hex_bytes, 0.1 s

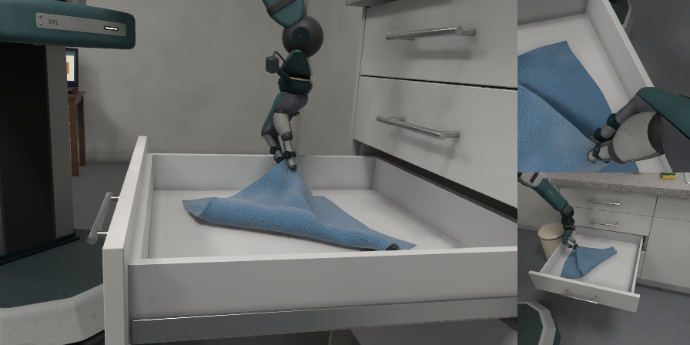R 65 182 835, 27 83 -48, -51 55 66, 0, tips 13 38 126, 22 49 125, 4 50 127. Camera 738, 1 23 97, 100 -5 0

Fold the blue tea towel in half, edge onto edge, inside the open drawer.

8258507B18087C27A1FFF800800800800800800800800800
